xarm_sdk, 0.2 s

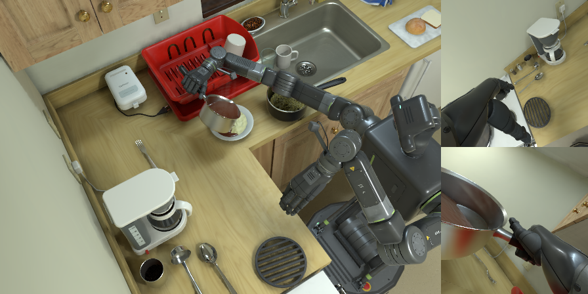R 487 -681 168, 79 22 -57, 44 43 79, 0, tips 64 95 80, 22 30 65, 5 34 68, -11 35 64, -28 39 63. L 435 -41 375, 0 0 -100, -100 0 0, 96, tips 15 12 123, 21 -106 124, 4 -106 125, -13 -107 122, -28 -104 102. Camera 840 324 1485, -22 -48 -85, -86 50 -6
right.set_servo_cartesian([487.3, -680.8, 168.4, 125.9, 14.3, 115.3])
right.set_gripper_position(0)
right.move_thumb(64.3, 95.5, 79.6)
right.move_index(21.7, 30.4, 65.0)
right.move_middle(5.2, 34.3, 67.9)
right.move_ring(-11.4, 35.0, 64.2)
right.move_little(-28.0, 38.8, 62.6)
left.set_servo_cartesian([435.2, -41.5, 375.1, 179.9, 0.2, -90.0])
left.set_gripper_position(850)
left.move_thumb(15.0, 12.0, 123.1)
left.move_index(21.1, -105.6, 124.2)
left.move_middle(4.0, -106.2, 125.3)
left.move_ring(-12.6, -106.9, 121.5)
left.move_little(-28.1, -104.4, 102.2)

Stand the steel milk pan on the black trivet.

right.set_servo_cartesian([486.2, -680.3, 169.9, 126.2, 12.5, 115.3])
right.move_thumb(64.4, 95.8, 79.6)
right.move_index(21.7, 34.3, 63.7)
right.move_middle(5.2, 36.9, 62.8)
right.move_ring(-11.3, 36.2, 60.7)
right.move_little(-28.0, 38.9, 61.2)
left.set_servo_cartesian([435.0, -41.1, 375.2, 179.9, 0.2, -90.0])
